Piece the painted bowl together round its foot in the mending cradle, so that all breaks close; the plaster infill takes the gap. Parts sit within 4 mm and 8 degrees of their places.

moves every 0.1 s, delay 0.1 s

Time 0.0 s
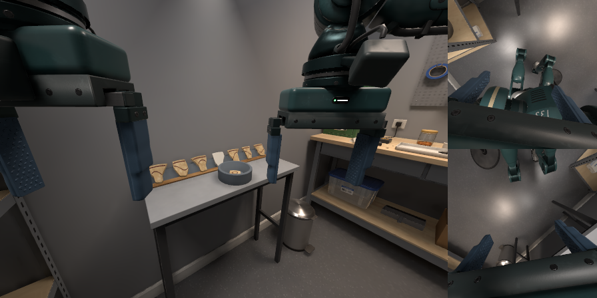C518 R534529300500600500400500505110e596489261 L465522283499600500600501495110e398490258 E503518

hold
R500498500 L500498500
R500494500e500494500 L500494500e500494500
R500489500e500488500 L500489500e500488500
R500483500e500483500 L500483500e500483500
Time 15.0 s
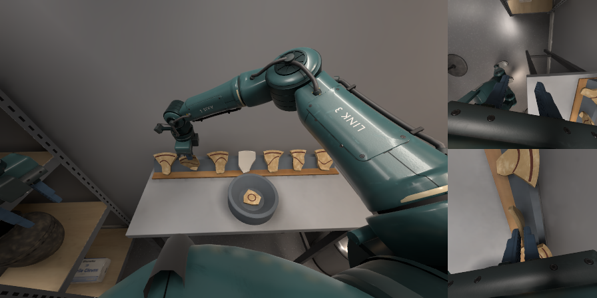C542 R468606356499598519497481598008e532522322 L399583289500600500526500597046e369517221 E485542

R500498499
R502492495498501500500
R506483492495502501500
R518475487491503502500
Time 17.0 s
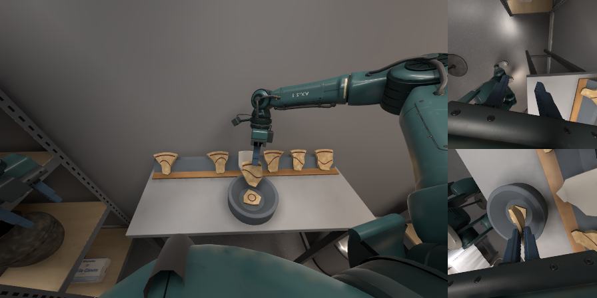C542 R528599340494591460521540589008e587523318 L399583289500600500526500597046e369517220 E485542

R501503502
R502507504500501501500
R502510505
R502512506
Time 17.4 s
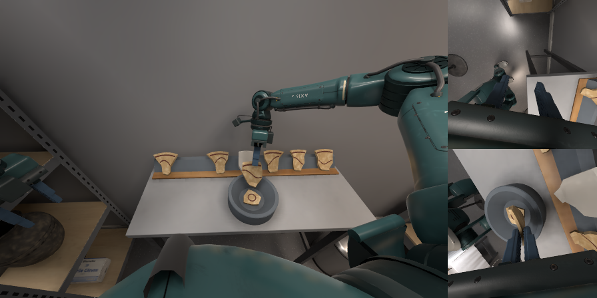C542 R529601341493591460521540589008e587524318 L399583289500600500526500597046e369517220 E485542

R501514504500501500500
R501514501
R501512500
R500510499
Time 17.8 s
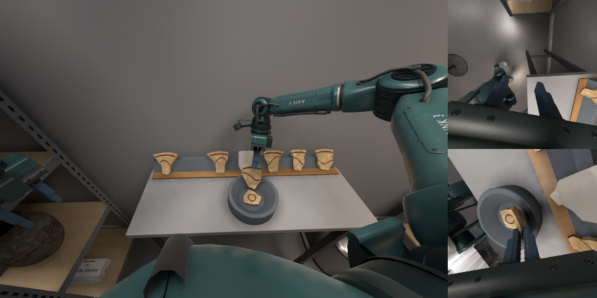C542 R530607342492591460522541589008e586527319 L399583289500600500526500597046e369517220 E485542

R499508499
R499506499
hold
hold
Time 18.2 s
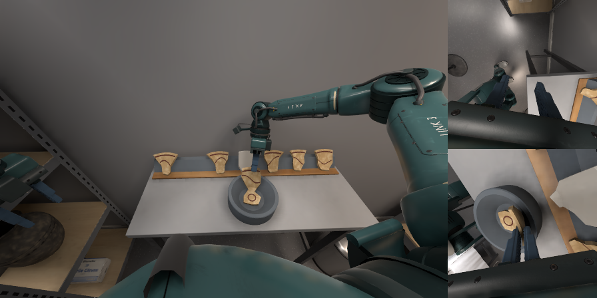C542 R529610342492591460522541589008e585529320 L399583289500600500526500597046e369517221 E485542

hold
R500502500501500500540
R500502500501500500540
R500501500500500500540
R500500500500500500540
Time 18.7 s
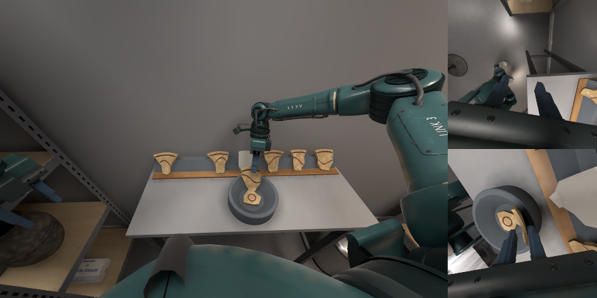C542 R529611342492591460522541589024e585529320 L399583289500600500526500597046e369517220 E485542

R500499500500500500540
R500500500500500500540
R500500500500500500534
hold
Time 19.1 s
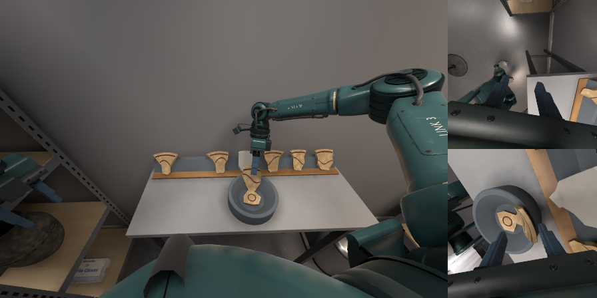C542 R529610342492591460522541589060e585529320 L399583289500600500526500597046e369517221 E485542

hold
hold
hold
hold
R500495500
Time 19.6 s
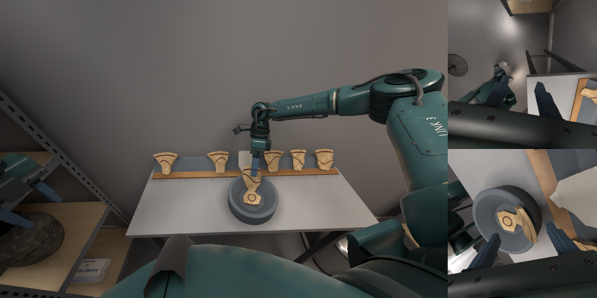C542 R529610342493591460522541589081e585529320 L399583289500600500526500597046e369517220 E485542

R500487500
R501478501503499500500
R503469503507497501500e510479491
R510465510511496501466
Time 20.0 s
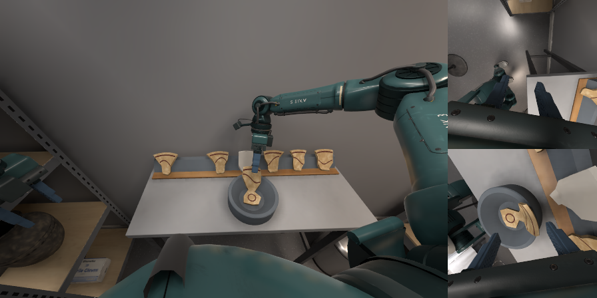C542 R530603342493593463520538590081e587526319 L399583289500600500526500597046e369517220 E485542

R522466520515494500500
R532477528517493499500
R538493532517493499500e525505485
R539510534517493498500e523514488
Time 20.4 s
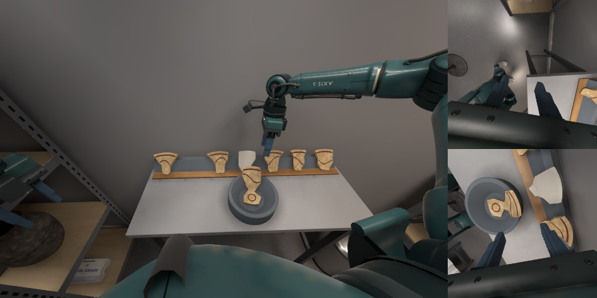C542 R540591352495599485512516598058e595519312 L399583289500600500526500597046e369517221 E485542

R535524534517493498500e518516491
R527531529517493498500e512513494
R518535522515493497500e510518496
R509531515511495498500e506519499
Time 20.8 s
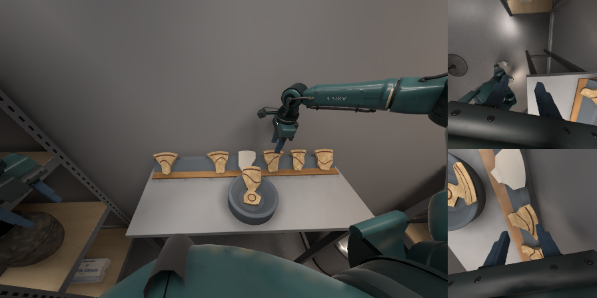C542 R554602365498600509501491600047e603525308 L399583289500600500526500597046e369517220 E485542

R503523508506497499500
R501513503503499499500
hold
R499501500
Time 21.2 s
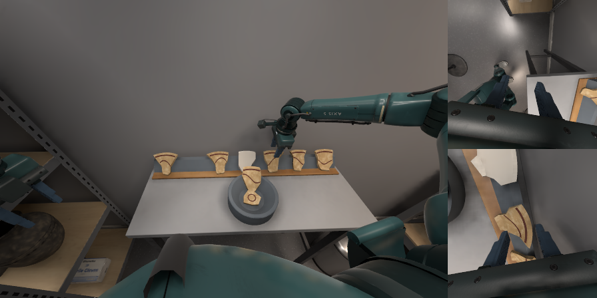C542 R556610368500598517497483598047e604530308 L399583289500600500526500597046e369517220 E485542

hold
hold
R499506502500500501500
R499513504
R499517504
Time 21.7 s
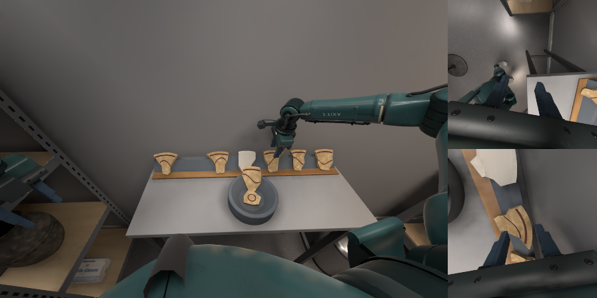C542 R555611369499598517497483598047e604531308 L399583289500600500526500597046e369518221 E485542

R499518504501499500500
R499515503
R500511502
hold
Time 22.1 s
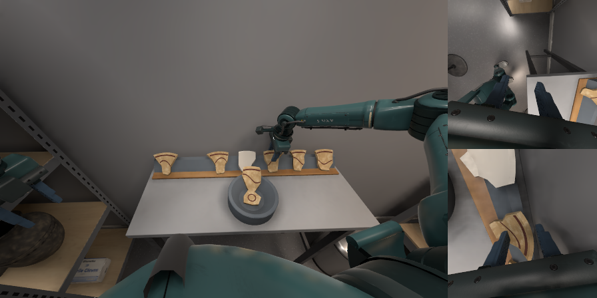C542 R555619370499598518497482598047e602534310 L399583289500600500526500597046e369517221 E485542

R500502500
hold
R500500500500500500460
R500500500500500500460
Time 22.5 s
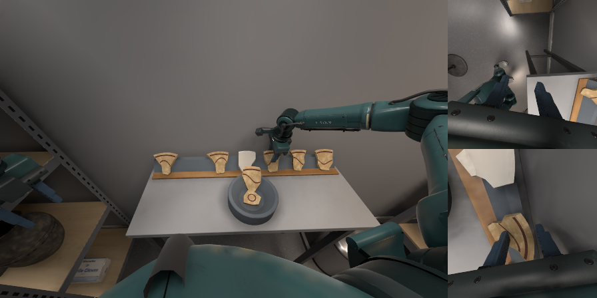C542 R555620371499598518497482598047e601534311 L399583289500600500526500597046e369517221 E485542

R500500500500500500460
R500499503501500500463
R500502503501500500500
R501503504
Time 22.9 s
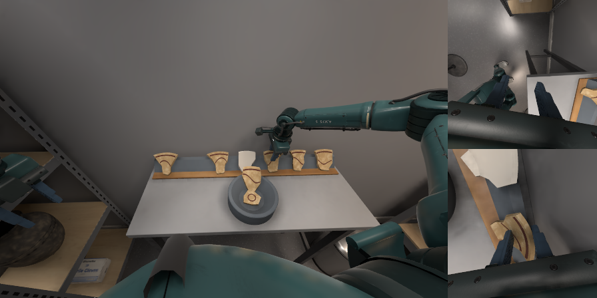C542 R555619370499599516496483599032e602534311 L399583289500600500526500597046e369518221 E485542

hold
hold
R501500501
R501496497
R501493494
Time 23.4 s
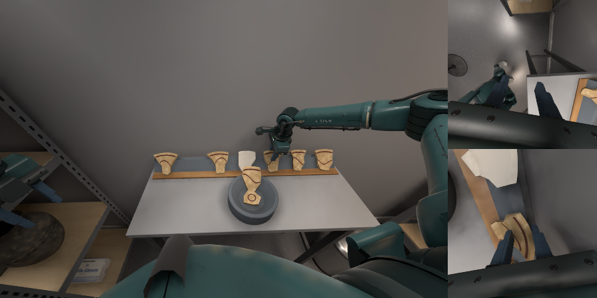C542 R555619370499599516497484599031e602534311 L399583289500600500526500597046e369518221 E485542

R501493493
R501494492
R501494491
R501494491
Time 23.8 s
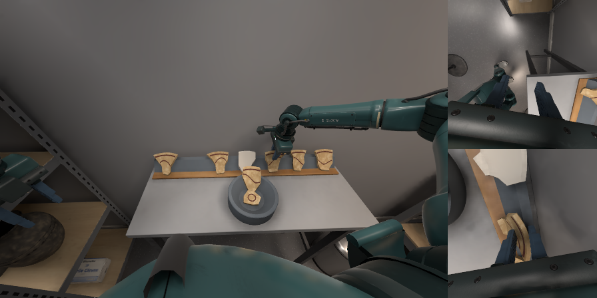C542 R555615366499599517496483599021e605533308 L399583289500600500526500597046e369518221 E485542

R501494491
R501490491
R501483492e508492491
R500478491500498498500
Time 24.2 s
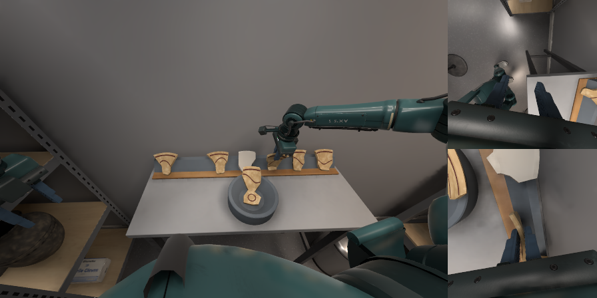C542 R555611361499599517496483599009e608532305 L399583289500600500526500597046e369517221 E485542

R500476487496495496500
R496471485493492494500
R492469483491490492500
R485469483489488491500
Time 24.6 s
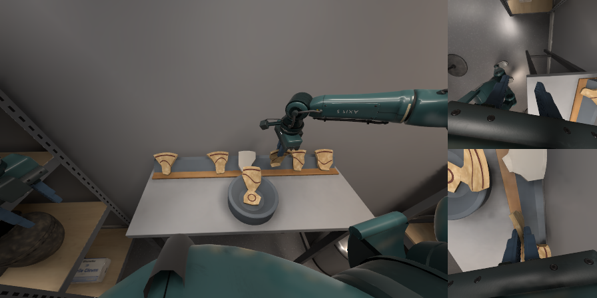C542 R555601355503599512489488599007e609527303 L399583289500600500526500597046e369517221 E485542

R479472483488488491500
R473478483488488491500
R468484485488488492500e465483520
R466490486488489493500
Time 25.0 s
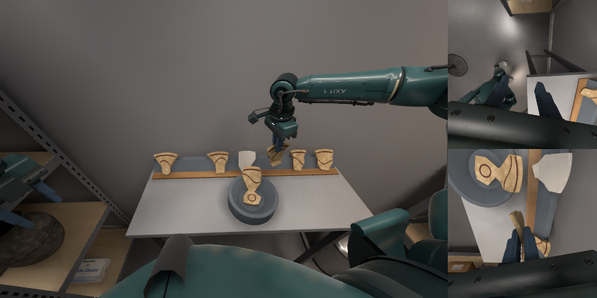C542 R546589348515599497471507595007e599520309 L399583289500600500526500597046e369517221 E485542

R464494487487489494500
R464501489487488494500
R464505490487488495500
R465510491486489495500
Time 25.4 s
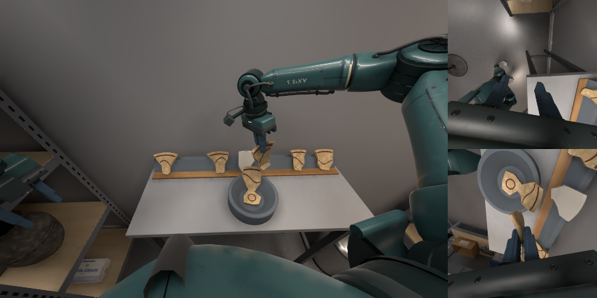C542 R531586343527595482457529585007e581517319 L399583289500600500526500597046e369517221 E485542

R466514492486490496500
R470520493486490496500
R474524494486490497500
R481525495487491498500
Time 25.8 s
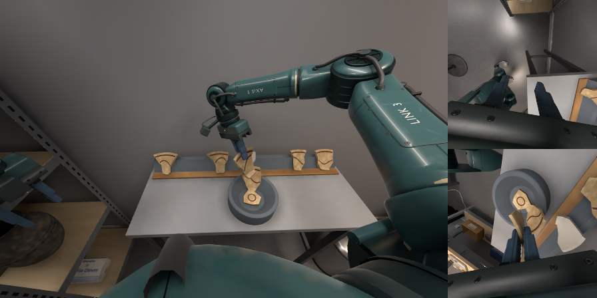C542 R517592339538587467447549569007e560524325 L399583289500600500526500597046e369517221 E485542

R488524497489493498500e471521502
R494519499493496499500
R498514500497498500500
R500507500
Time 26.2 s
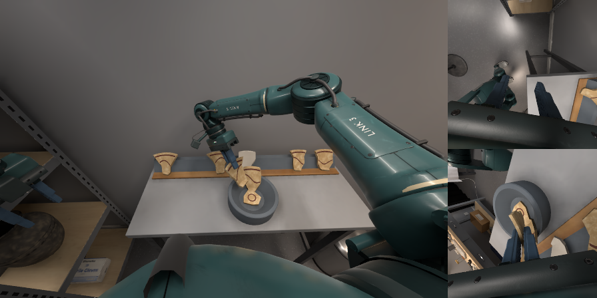C542 R511602338544579458442561554007e548533326 L399583289500600500526500597046e369517220 E485542

hold
R500500500
hold
hold
R501503499501500499500
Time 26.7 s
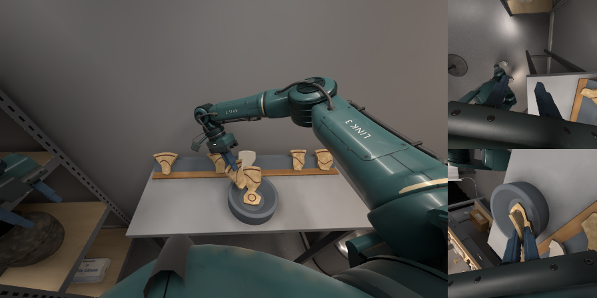C542 R511604338544579458441561553007e547534326 L399583289500600500526500597046e369517220 E485542

R501508499501499498500
R502512499501499498500
R502514499502499499500
R501515499
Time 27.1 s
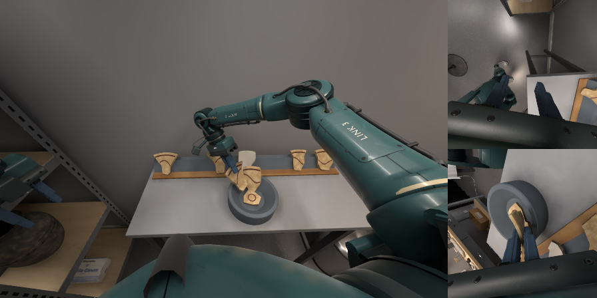C542 R511608337546579460442561554007e547536326 L399583289500600500526500597046e369517220 E485542

R500514500
R500512500
R501510500
R502508500
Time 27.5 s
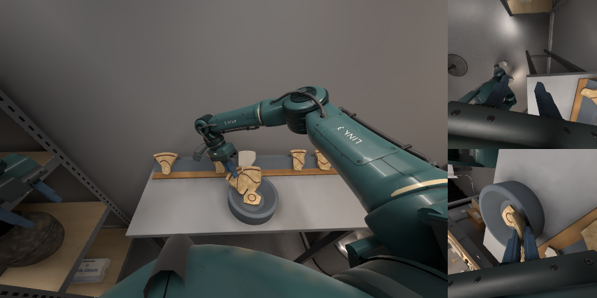C542 R512614337547579461442561554007e546539326 L399583289500600500526500597046e369517220 E485542

R502505500
hold
hold
hold
R500501500500500500525
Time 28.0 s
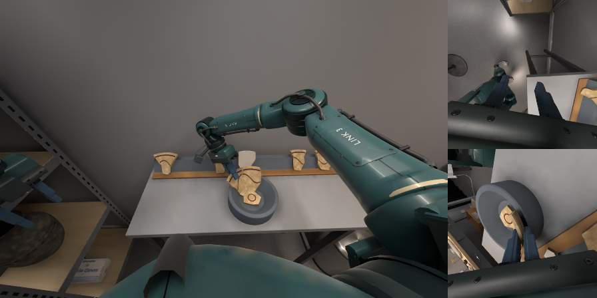C542 R512616337547579460442561554007e546540326 L399583289500600500526500597046e369517221 E485542

hold
hold
hold
hold
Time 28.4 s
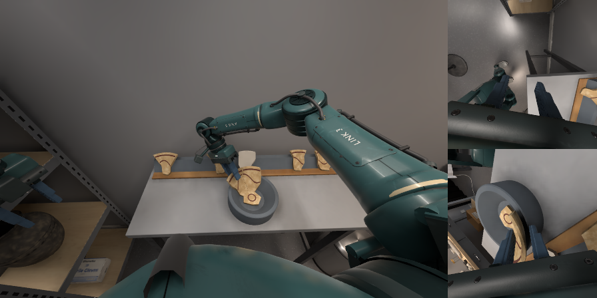C542 R512616337547579460442561554030e546541326 L399583289500600500526500597046e369517220 E485542

hold
R499496501
R497489503
R495483504502501500500
R494481505505503501500
